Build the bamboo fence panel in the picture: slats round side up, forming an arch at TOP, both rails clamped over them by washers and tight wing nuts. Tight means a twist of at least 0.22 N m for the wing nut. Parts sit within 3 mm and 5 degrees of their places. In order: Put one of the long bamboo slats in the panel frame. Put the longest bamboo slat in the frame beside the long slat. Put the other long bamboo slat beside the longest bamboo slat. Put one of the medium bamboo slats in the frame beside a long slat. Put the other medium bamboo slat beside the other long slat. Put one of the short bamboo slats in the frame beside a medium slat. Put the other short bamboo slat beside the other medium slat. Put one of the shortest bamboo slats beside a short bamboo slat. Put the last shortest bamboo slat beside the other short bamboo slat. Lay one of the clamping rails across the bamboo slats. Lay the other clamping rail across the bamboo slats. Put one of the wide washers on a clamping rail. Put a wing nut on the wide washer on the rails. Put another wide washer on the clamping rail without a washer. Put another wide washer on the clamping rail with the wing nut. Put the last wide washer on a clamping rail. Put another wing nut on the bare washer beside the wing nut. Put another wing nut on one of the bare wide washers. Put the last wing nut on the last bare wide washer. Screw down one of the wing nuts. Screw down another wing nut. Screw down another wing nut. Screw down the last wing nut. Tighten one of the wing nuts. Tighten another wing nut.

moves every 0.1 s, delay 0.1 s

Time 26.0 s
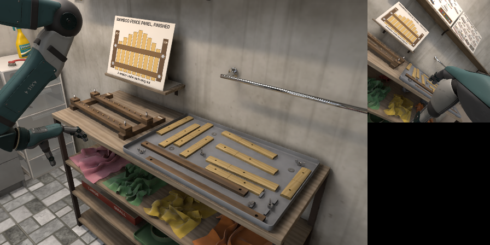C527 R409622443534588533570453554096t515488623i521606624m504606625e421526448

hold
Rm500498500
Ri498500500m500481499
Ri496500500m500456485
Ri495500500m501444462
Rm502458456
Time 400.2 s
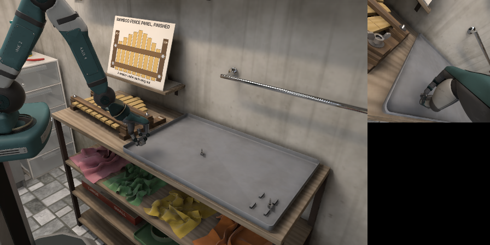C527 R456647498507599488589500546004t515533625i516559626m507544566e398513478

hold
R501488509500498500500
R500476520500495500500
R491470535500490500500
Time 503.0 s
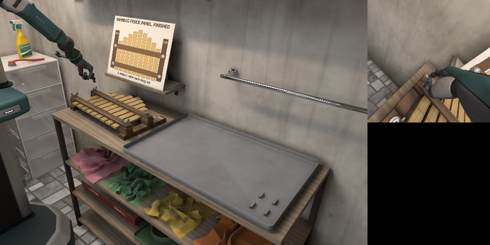C527 R367630618492599489559514579000t532567607i525610622m505540566e317516545

Rt487446505m500503507
Rt491465496
Rt495482496
hold
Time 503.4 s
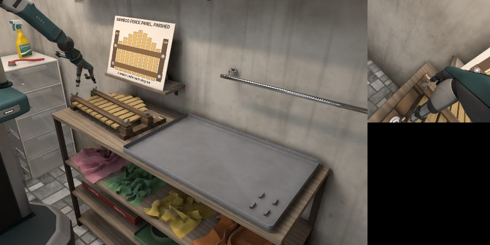C527 R367630618492599489559514579062t517497626i516605624m506543574e317516545

hold
hold
R499500501498493497500t500509501i500490501
R499500502496486494500t500516501i500487501
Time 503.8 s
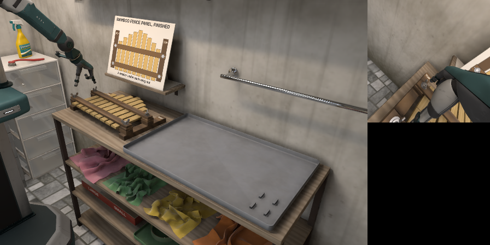C527 R367630618492599489559514579071t515488623i515604624m506544575e317516545

R499500504494479490500t500515501i500487501
R499501504493475488500t500512500i500489500
R499501505493472487500t500512500i500488500
R499501505493472487500t500513500i500489500
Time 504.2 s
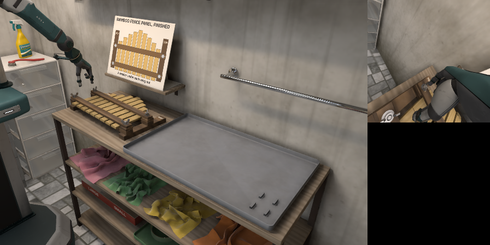C527 R367630619505598482542514590049t515503624i515591626m506544575e317516546

R499502505492473487500t500512500i500489500
R500503506492473487500t500510500i500488500
R501503507492473487500t500509500i500487500
R503503508493473487500t500509500i500494500
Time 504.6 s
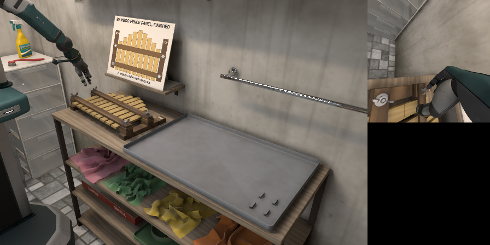C527 R368630621531593479507520598028t515517625i515577626m506544575e316517548

R505504509494476488500t500508500i499494500
R506505510495480490500t501506499i501491498m500500499
R508505511496486492500t500503500i500497500m501500500
R508505511497491495500t501508498i501491498m500500499
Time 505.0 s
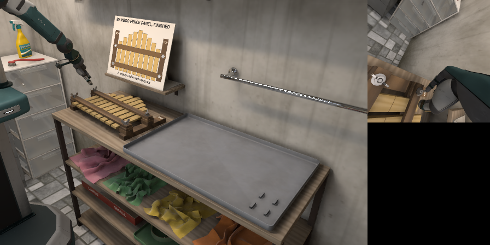C527 R371632625555582487474532591012t515528624i515565626m506544574e317519551

R506503508499495497500t500499500i499502500m500500501
Rt499499500i499502500
R500500500500500500500t499497501
hold
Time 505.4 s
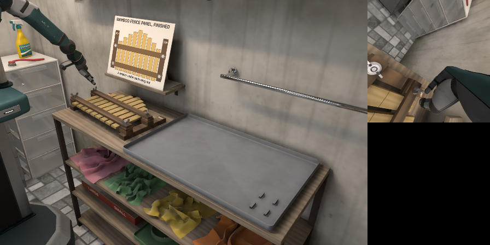C527 R374633628560579490468535588006t516531624i516561625m506544574e319521554

Rm500500499
hold
R499505499
R499510499
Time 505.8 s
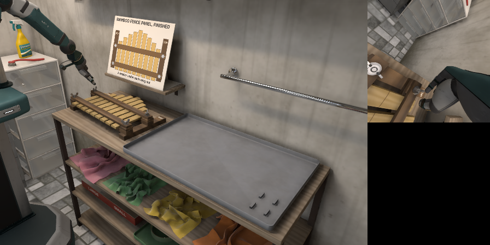C527 R374633628560579490468536588010t515529624i515563625m506544575e319521554

R500513500
R500513500
R500511500
R500507500501501500500
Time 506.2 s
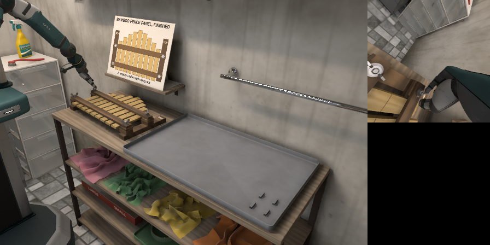C527 R374637628560579490468535588010t515529624i515564625m506544574e320524556

R500503500507507501500
R500501499513514503500
R501500499516518504500
R501500499516518505500
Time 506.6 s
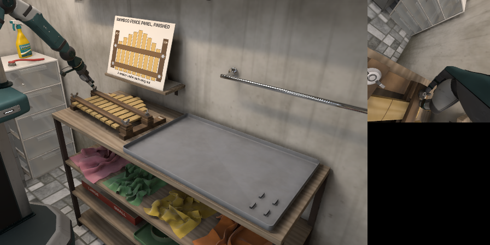C527 R374640628558581491473530592010t514529624i515564625m506544574e320524556

R501499499516518506500t502501500
R501499499515518508500t503501500
R502499499514518509500
R502499499513518510500t504502500
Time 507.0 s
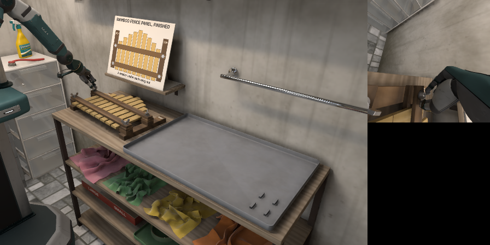C527 R374640628549587496497506600011t513528625i515564625m506544574e321523554

R502499499512518512500i500501500
R502500499511518513500
R503500499511518513500t504503499
R503500498511518513500
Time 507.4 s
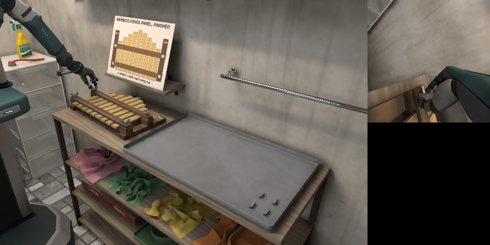C527 R374640628532595502526489596011t514528625i515564625m506544574e321523554

R503499498510518514500
R503499499509518514500i500500501
R503500499510518514500t502504500i500498500
R503500498510518513500t502508498i501493498m500500497
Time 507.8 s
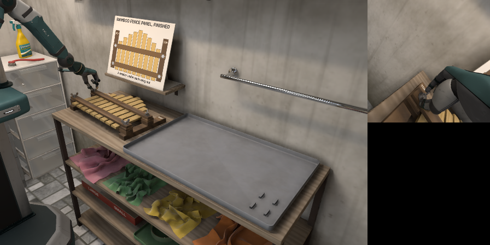C527 R374640628514599510552484584011t514529624i515565625m506544574e323523553

R503500498510518513500
R503500497510518514500t502504499i500496499m500500497
R503500497510518514500m500500497
R503500497509518514500t503504500i499497500m500500497
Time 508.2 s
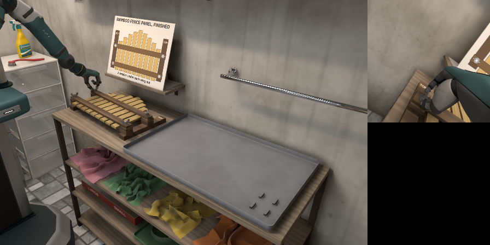C527 R374640628499597523575486565008t512531624i516562625m506544571e324523553

R502501497509518515500i500497499m500500497
R502501496509518515500t504503500i499499500
R502501496507518516500t505502500m500499500
R503501497504517516500t506501500i499500500m500500501
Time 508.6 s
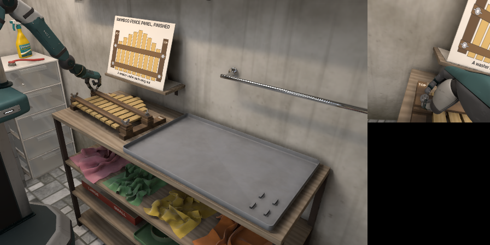C527 R374640628487592537590496543008t509530624i516562625m506544568e324523552

R502502497502511511500m500500502
R501502497500505505500t506501500m500500502
Rt506501500i499500500m500500502
Rm500500502
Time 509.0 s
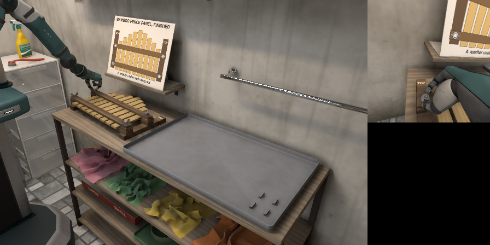C527 R375640628480588543596508528009t509530624i516563625m506544569e325523552

Rm500500502
hold
R500500500500500500500
Rt506500501m500500501
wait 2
